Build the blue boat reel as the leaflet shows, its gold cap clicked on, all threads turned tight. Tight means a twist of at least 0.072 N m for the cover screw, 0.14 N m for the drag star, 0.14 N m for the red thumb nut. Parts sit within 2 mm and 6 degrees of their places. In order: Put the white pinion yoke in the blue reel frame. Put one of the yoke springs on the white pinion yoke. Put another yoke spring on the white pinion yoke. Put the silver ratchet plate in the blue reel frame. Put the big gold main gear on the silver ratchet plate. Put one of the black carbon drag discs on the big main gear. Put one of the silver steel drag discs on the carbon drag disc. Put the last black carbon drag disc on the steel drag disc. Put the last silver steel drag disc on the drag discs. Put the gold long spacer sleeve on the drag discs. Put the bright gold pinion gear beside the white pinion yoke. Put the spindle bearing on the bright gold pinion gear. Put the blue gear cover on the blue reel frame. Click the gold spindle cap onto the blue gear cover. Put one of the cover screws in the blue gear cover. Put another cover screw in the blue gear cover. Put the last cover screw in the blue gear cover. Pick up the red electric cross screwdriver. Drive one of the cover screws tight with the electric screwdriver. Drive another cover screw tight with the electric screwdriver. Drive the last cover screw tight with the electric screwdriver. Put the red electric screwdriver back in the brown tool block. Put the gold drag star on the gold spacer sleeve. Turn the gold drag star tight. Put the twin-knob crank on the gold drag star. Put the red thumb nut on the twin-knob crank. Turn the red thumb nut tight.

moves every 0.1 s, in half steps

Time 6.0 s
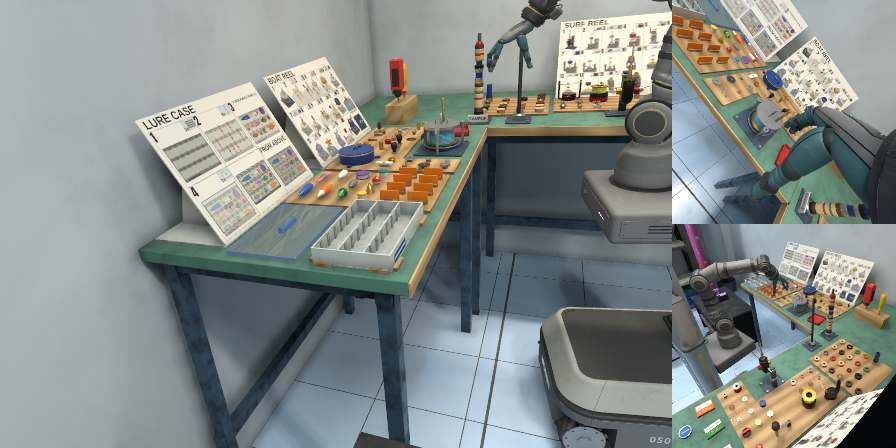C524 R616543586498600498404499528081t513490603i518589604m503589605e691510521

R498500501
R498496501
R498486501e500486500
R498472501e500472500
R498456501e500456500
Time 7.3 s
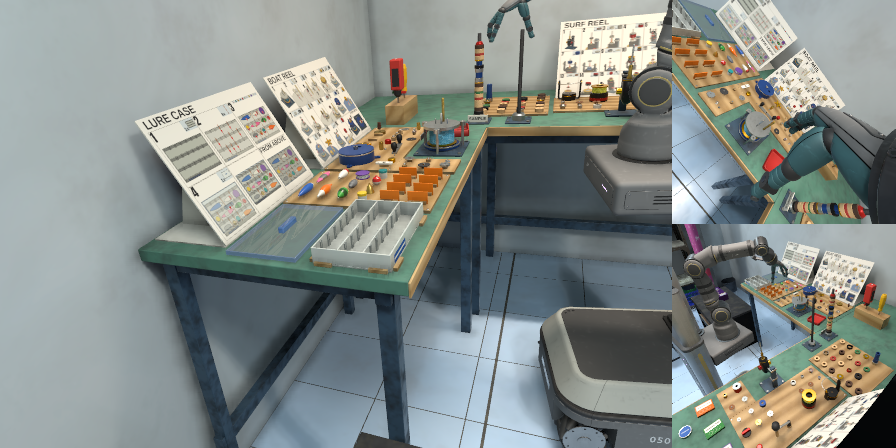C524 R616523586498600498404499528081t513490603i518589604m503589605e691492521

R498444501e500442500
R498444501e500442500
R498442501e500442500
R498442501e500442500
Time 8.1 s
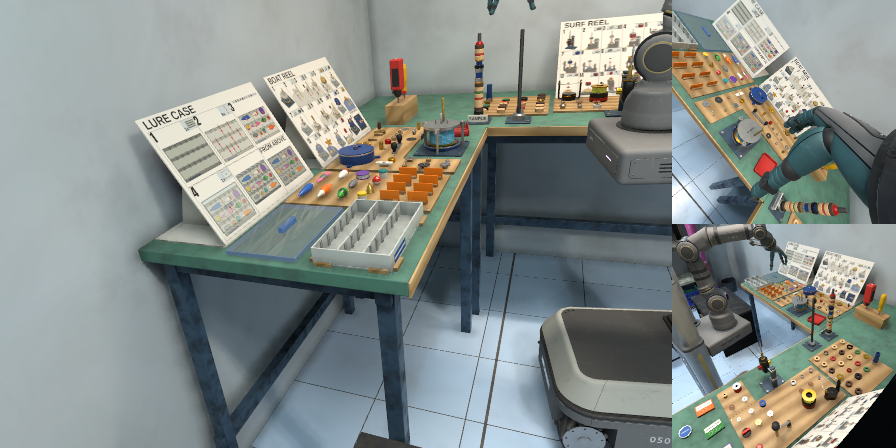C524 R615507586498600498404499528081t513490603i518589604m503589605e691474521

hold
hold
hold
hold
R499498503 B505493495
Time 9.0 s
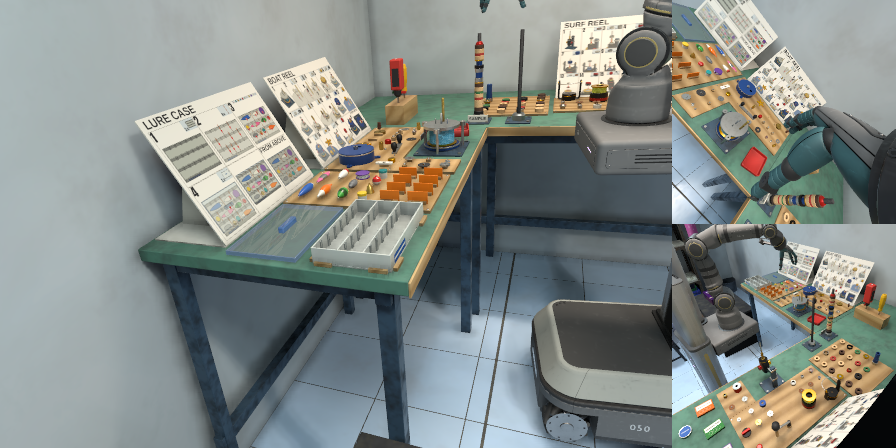C524 R614506604498600498406499533081t513490603i518589604m503589605e685473534

B535453463
B532456465
B527462470
R501498497 B520473478
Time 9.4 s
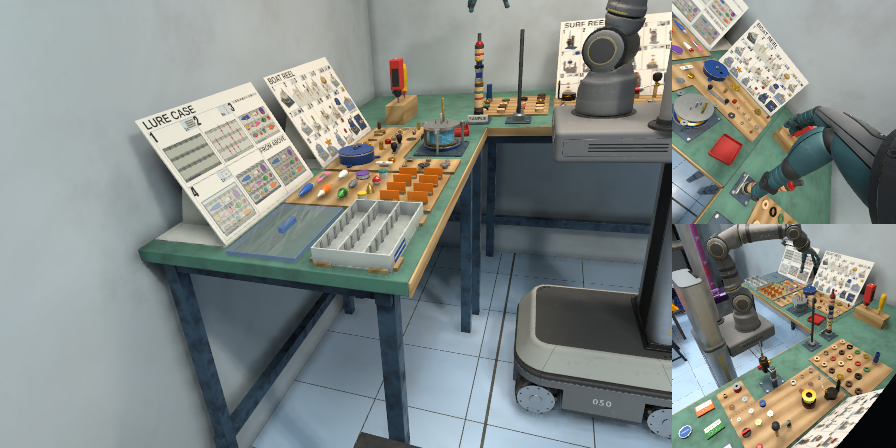C524 R614506633498600498410499543081t513490603i518589604m503589605e678473556

B511486489
hold
hold
hold
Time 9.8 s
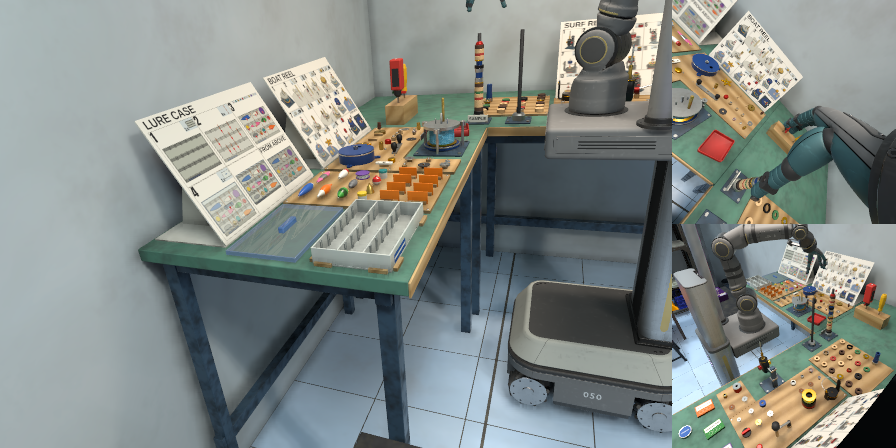C524 R615506638498600498410499544081t513490603i518589604m503589605e677473560

hold
R479516487
R460534469502500499500
R433556449
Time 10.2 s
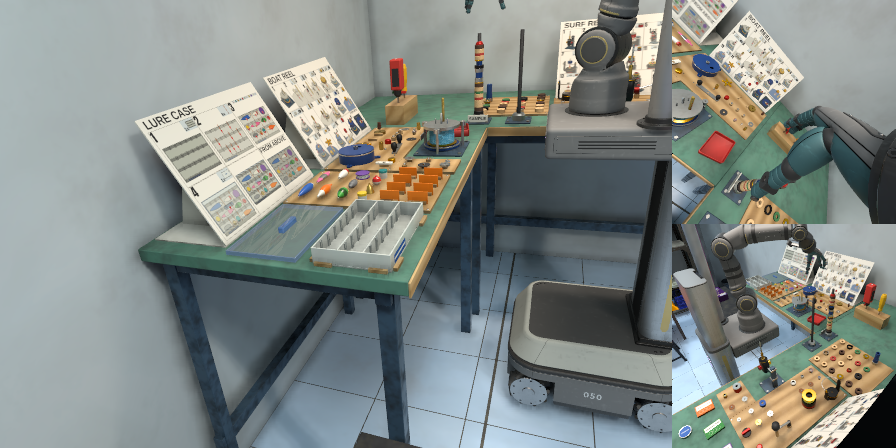C524 R612508636498600498410499544081t513490603i518589604m503589605e677473560

R417570435503500498500
R406578426506500498500
R403582421
R401584420506500498500
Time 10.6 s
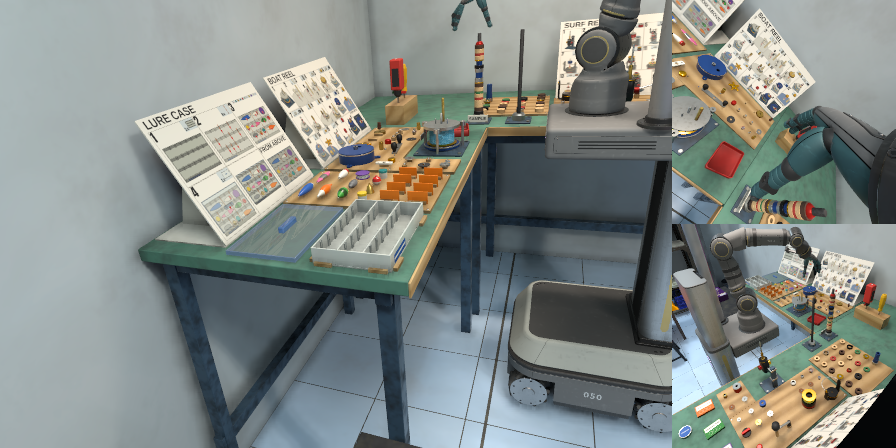C524 R599519626499600501410499545081t513490603i518589604m503589605e678473558

R401584420
R400584418504498499500
R401584420504498499500
R401586420506498498500
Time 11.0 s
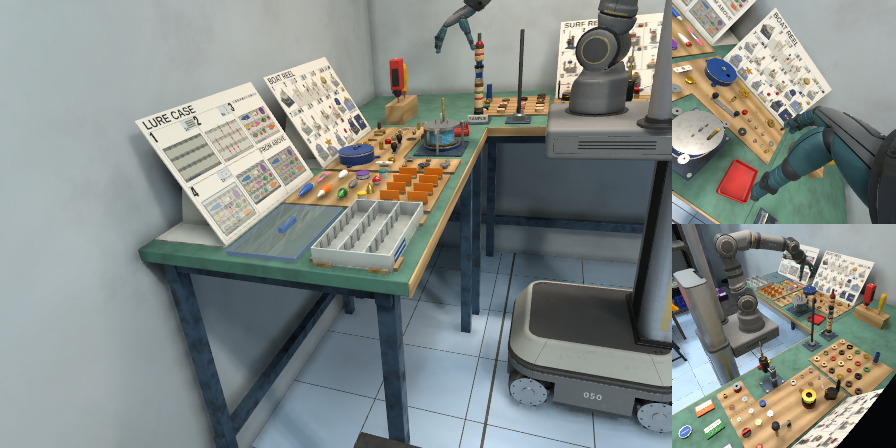C524 R584532613500600503410499544081t513490603i518589604m503589605e674472560

R401588420
R400586421504500499500
R400582421504500499500
R399582419
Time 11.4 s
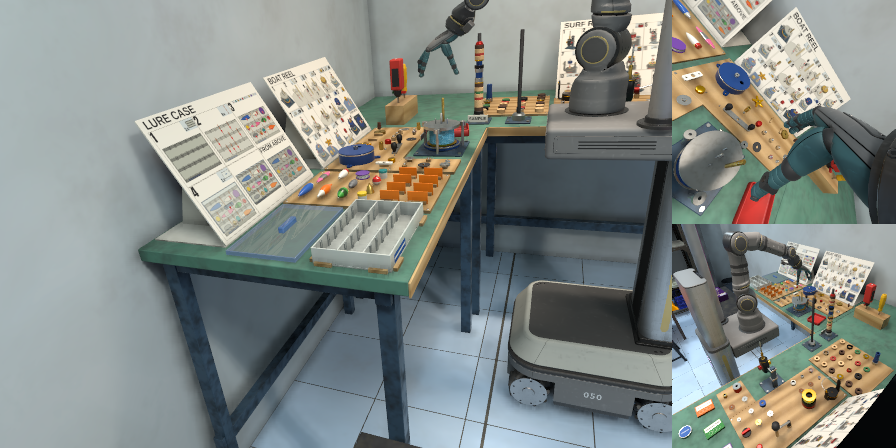C524 R569546601503600506410499544081t513490603i518589604m503589605e663472567

R399582419504498499500
R399584419
R397584420506500501500
R397586420506500501500
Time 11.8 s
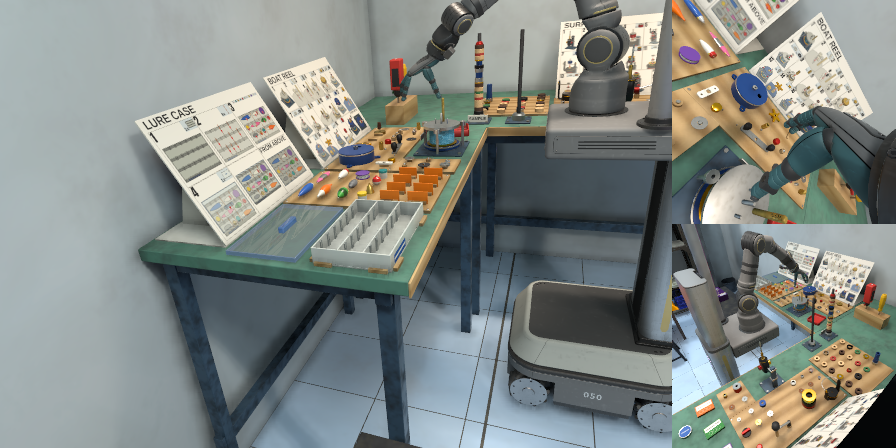C524 R553558588504600508410500544081t513490603i518589604m503589605e647476578

R398586422507500500500
R401586422507500500500
R402586424507500500500
R403586426507500500500
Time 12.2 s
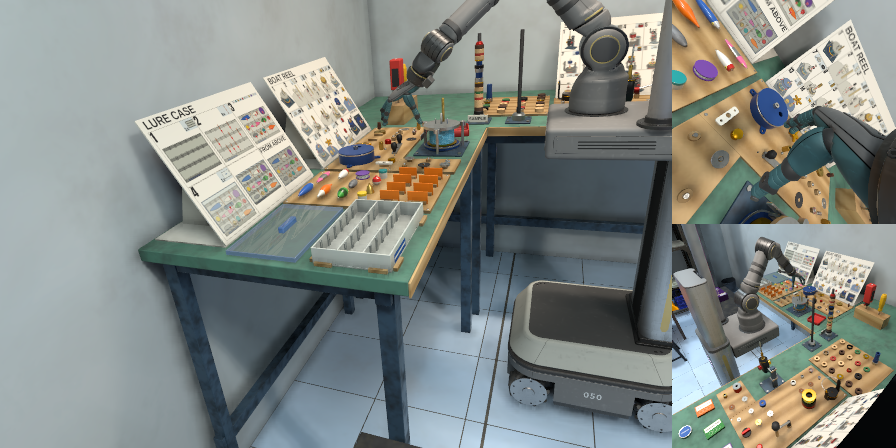C524 R538572576504599511410499543081t513490603i518589604m503590605e628487578

R408584429
R422578442506500501500
R443568459504500499500
R465546478
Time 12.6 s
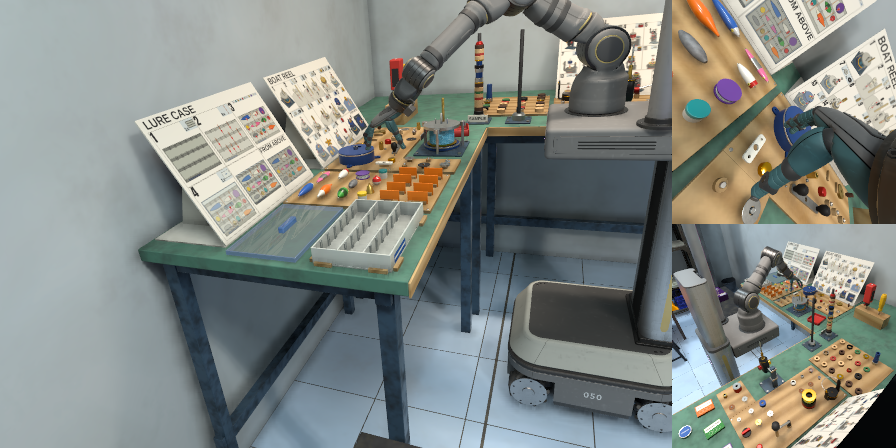C524 R525584565505599513410499543081t513490603i518589604m503589605e614502573

hold
hold
hold
hold
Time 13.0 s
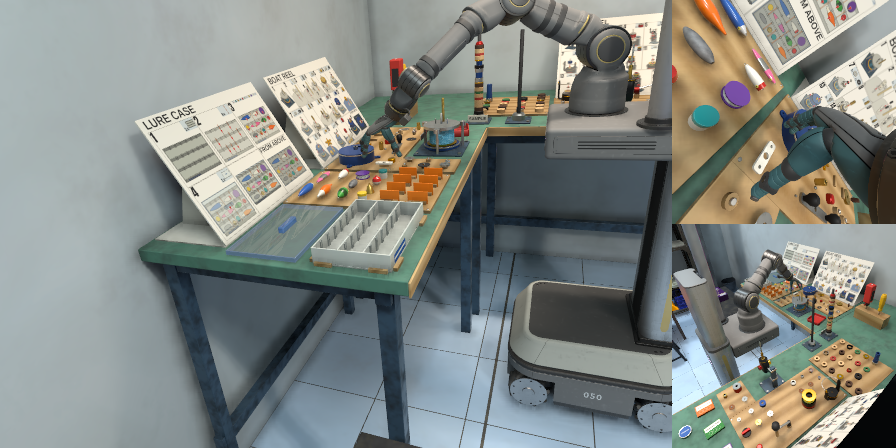C524 R523587564505599514410499543081t513490603i518589604m503590605e612505571

hold
hold
R501498504
R501496504
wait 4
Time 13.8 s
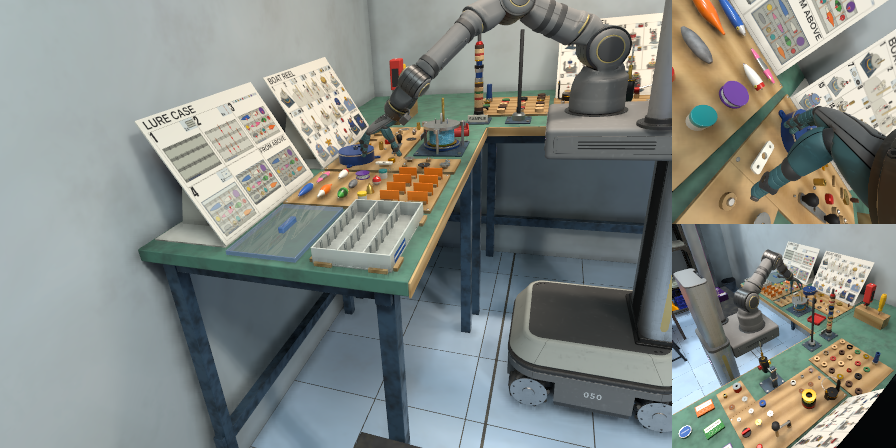C524 R523587564505599514410499543081t513490603i518589604m503589605e612505572

Rm500499500
Ri498500500m500487500
Ri497500500m500460488
Ri496500500m501453471
Rm502462460
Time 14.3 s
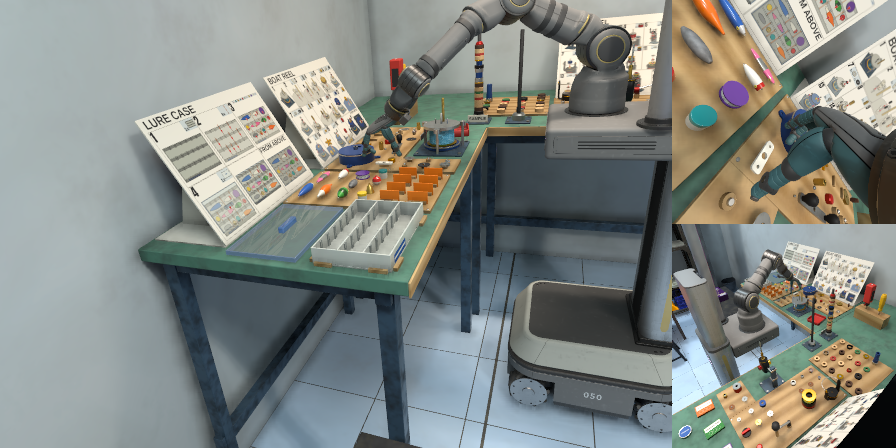C524 R523587564505599514410499543069t513490603i515589604m503554595e612505572

Ri498500500m502483467
hold
hold
hold
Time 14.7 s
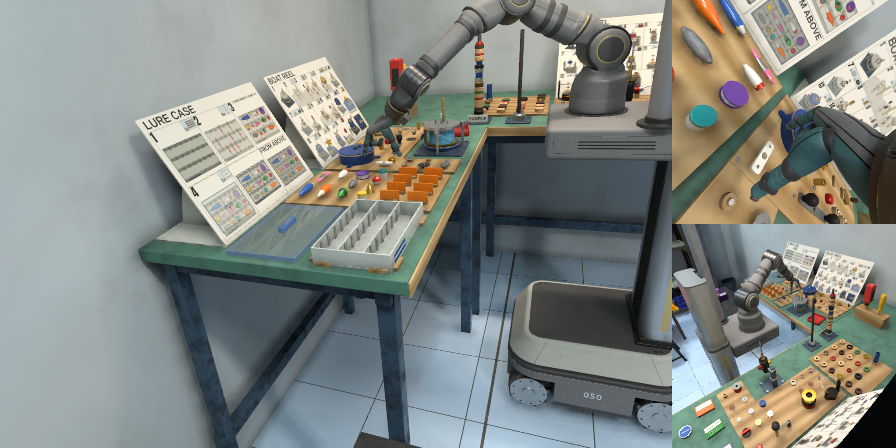C524 R523587564505599514410499543061t513490603i513589604m505537563e612505572

R503504501t500505501i499495501
R506510501500502500500t500511501i500489501
R508516502t500508501i500492501
R508520502t500506500i500494500
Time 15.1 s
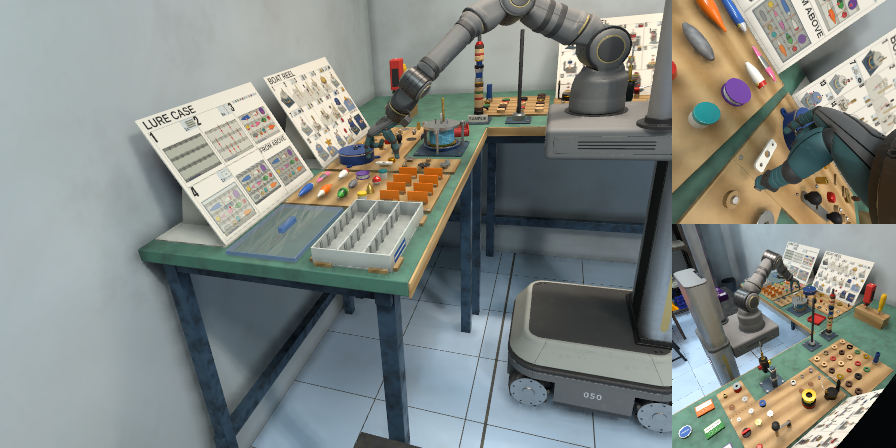C524 R523589564505599514410499544047t513498605i513580605m505537562e612505571

R507522503t500501500e495508503
R504522502t500505501i500494501m500500499e495510503
R501518502t500503500i500498500m500499500e495510503
R501514502t500505500i500495500e496508501
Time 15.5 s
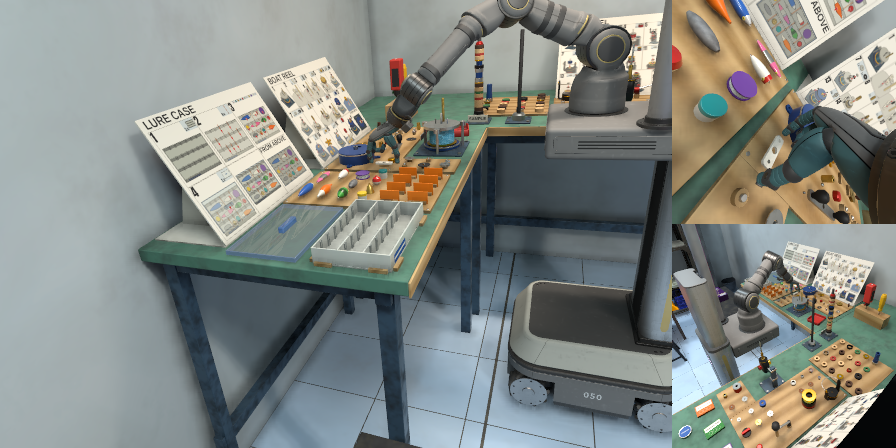C524 R524592565505599514410499544041t513502605i513575606m505537562e611507572

R501508502t500509500i500492500m500500498
R501504502t500499500i500502500m500501500
Rm500500501
Rt500499500i500498500m500500501
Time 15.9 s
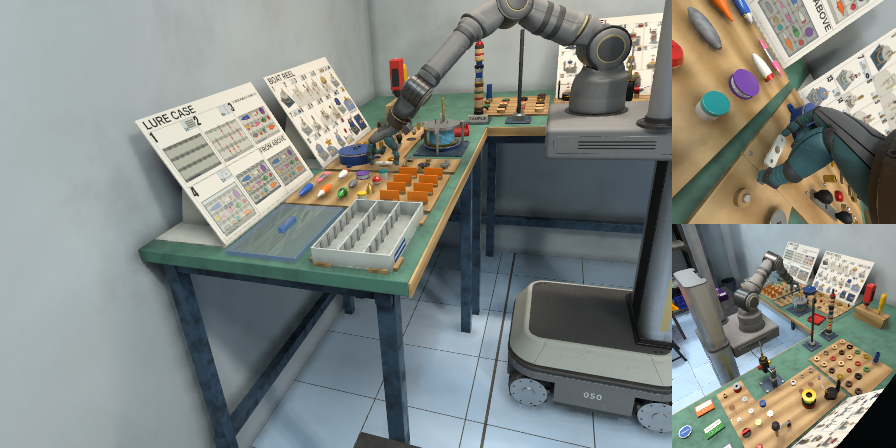C524 R524593565505599514410499544040t513503605i513575606m505537562e611507572

Rt500502500i500497500
hold
Rt500503500i500496500
hold
Rt500502500
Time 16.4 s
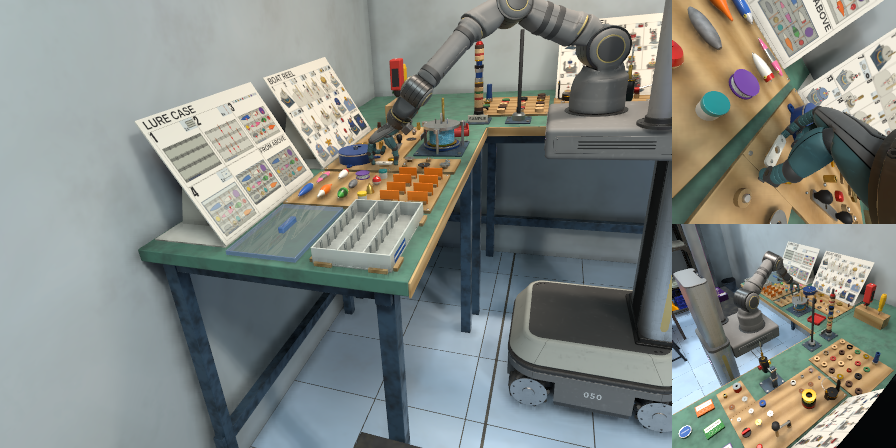C524 R524593564505599514410499544034t513507605i513569606m505537562e611507572

Rt500503500i500496500
Ri500495500
Rt500503500
Rt500502500
Rt500507500i501493499m500500498
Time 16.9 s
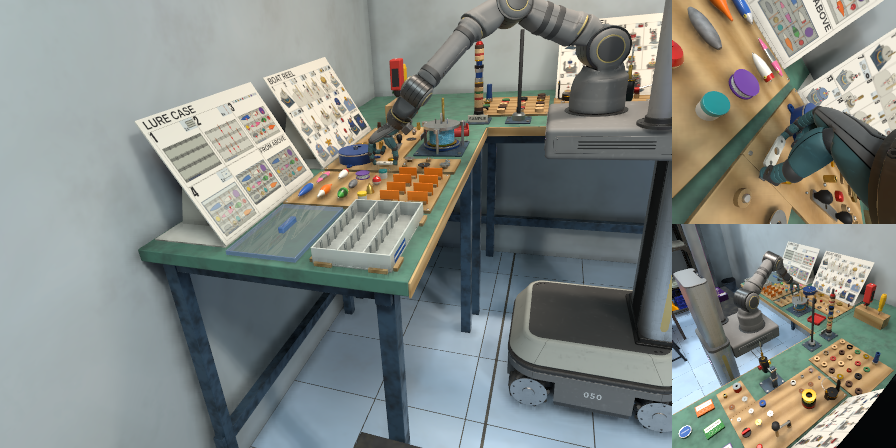C524 R524593564505599514410499544031t513508605i513566606m505537562e611507572

Rt500513499i501488498m500500497
Rt500514498i501487497
Rt501515498i501486497m500500497
Rm500500497
hold
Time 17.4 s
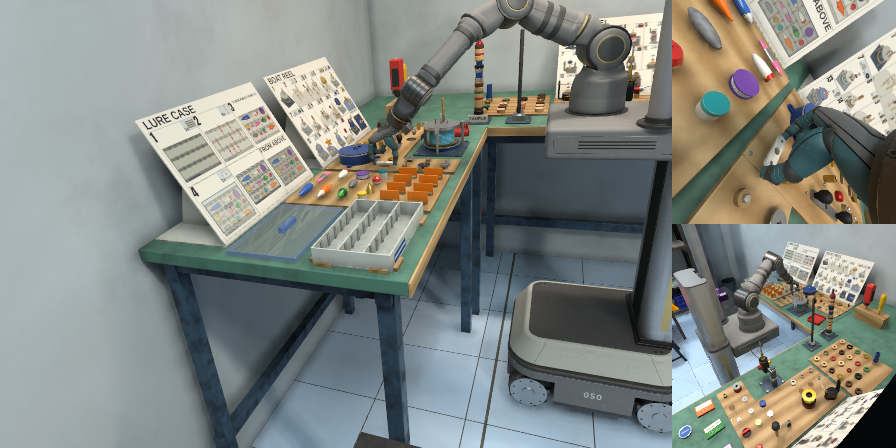C524 R524593564505599514410499544029t513509605i513564605m505537558e611507572

Rm500500497
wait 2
R501490502m500500498
R504480502
R514466510
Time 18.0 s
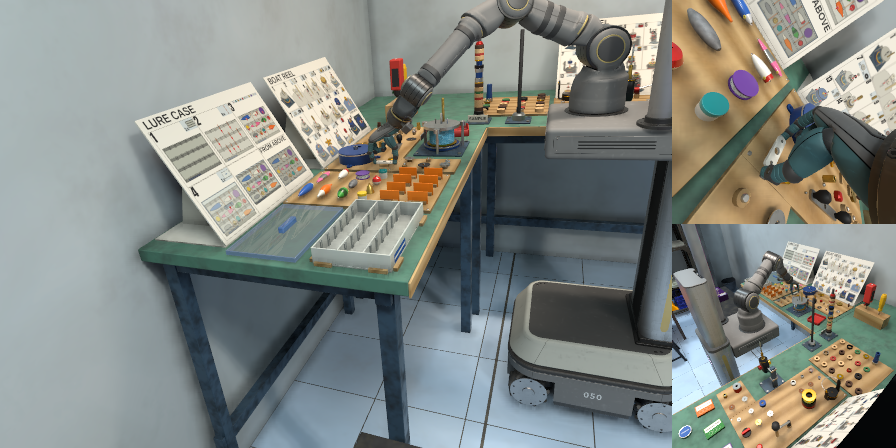C524 R524592565505599514410498544029t513509605i513564605m505537554e611507572

R528454520m500501498
R553446539
R575442553
R593442565
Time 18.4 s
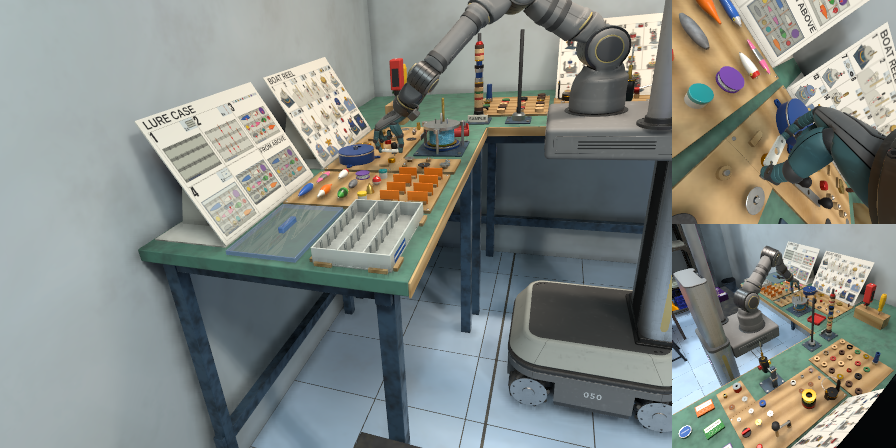C524 R530584569505599514410498544029t513509605i513564605m505538552e617498574

R601444569500502500500
R603444573
R606444573
R606442573
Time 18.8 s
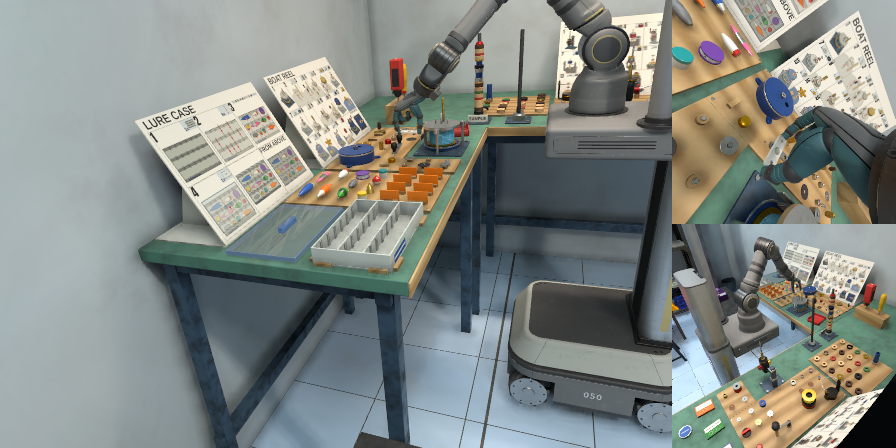C524 R545576579504599514410497544029t513509605i513564605m505538552e631484577

R607444572
R603450570
R597458567
R580478557
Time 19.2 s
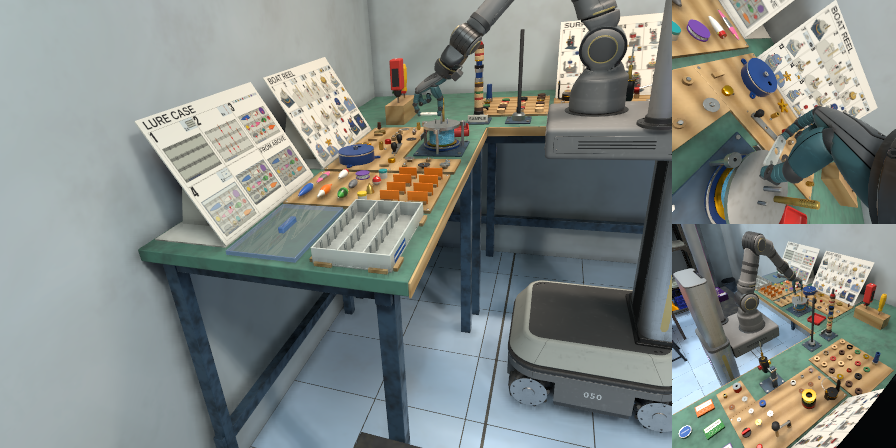C524 R562568590504599514410498544029t513509605i513564605m505538552e648475574

R558496543
R535506527
hold
hold
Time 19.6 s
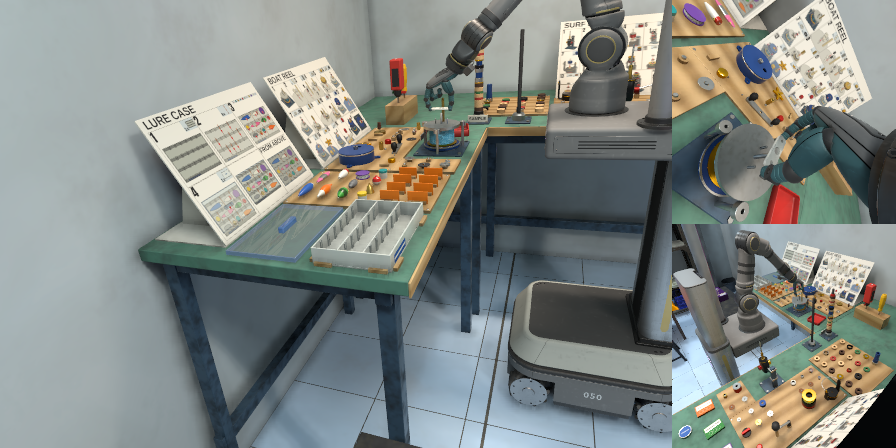C524 R569567595505599514410498545029t513509605i513564605m505538552e654474573

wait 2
R500500500
hold
R500504500500498500500
R502508499500496500500
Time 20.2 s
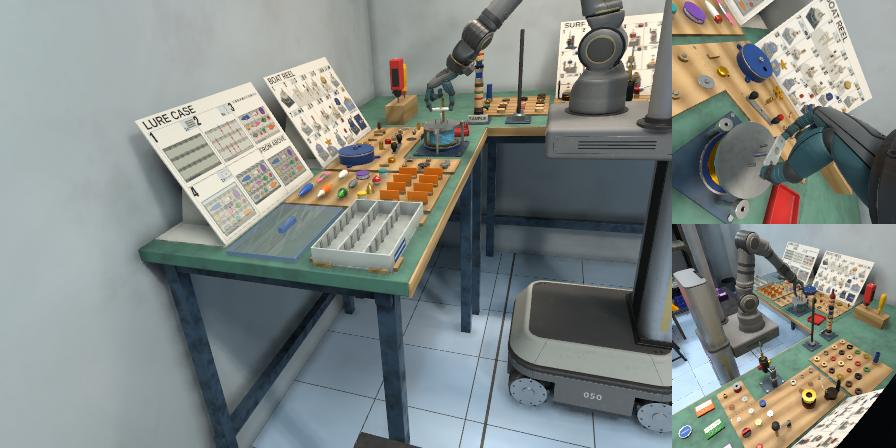C524 R569567595505599514410498544029t513509605i513564605m505538552e654474573

R503514498
R502518499
R500520500
R500522500
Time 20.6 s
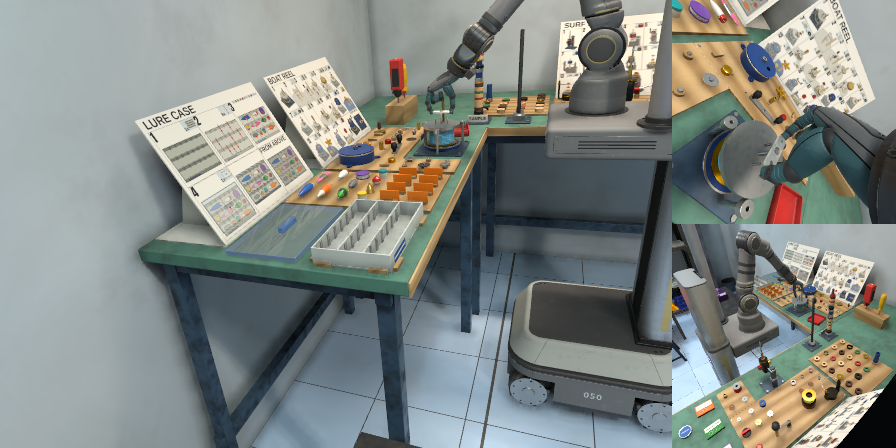C524 R570570595505599514410498543029t513509605i513564605m505538552e653474573

R500518500
R500512500
hold
hold
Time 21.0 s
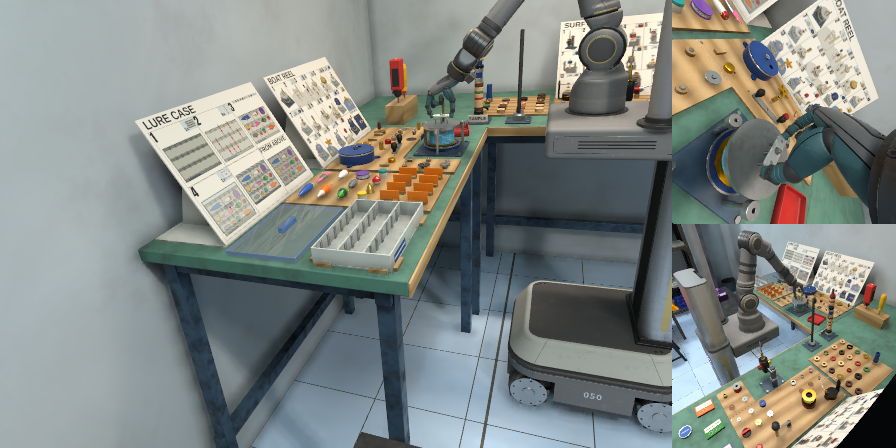C524 R570572595505599514410498543029t513509605i513564605m505538552e651474574

hold
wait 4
R501502502
hold
hold
